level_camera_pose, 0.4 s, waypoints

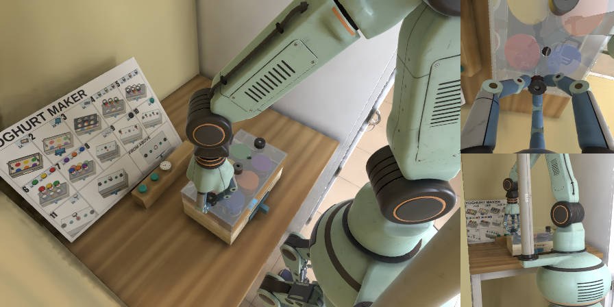R -22 564 325, -1 100 0, 61 0 -79, 23, tips 0 -19 145, 17 9 145, -17 10 146. Base. Camera 1527, 3 78 63, 100 -4 0
R494641331499600500561500421023t500500500i500500500m500500500 B500500500

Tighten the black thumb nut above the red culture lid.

R494641331500600500488500401008t500521489i474486482m527483481
